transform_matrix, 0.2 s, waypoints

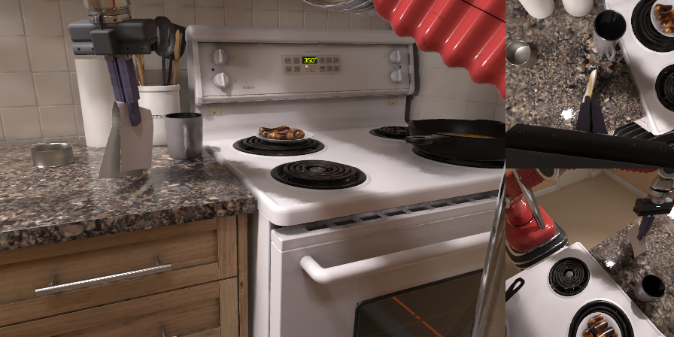R -349 675 1037, 11 21 -97, 88 -47 0, 2. Camera -379 -28 1138, 34 90 -29, 94 -35 0
matrix: 0.459 0.881 0.114 -0.349 0.855 -0.473 0.212 0.675 0.241 0.000 -0.971 1.037; gripper: 0.002

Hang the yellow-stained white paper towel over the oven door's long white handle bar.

matrix: 0.459 0.881 0.117 -0.342 0.855 -0.474 0.209 0.674 0.239 0.004 -0.971 1.052; gripper: 0.001
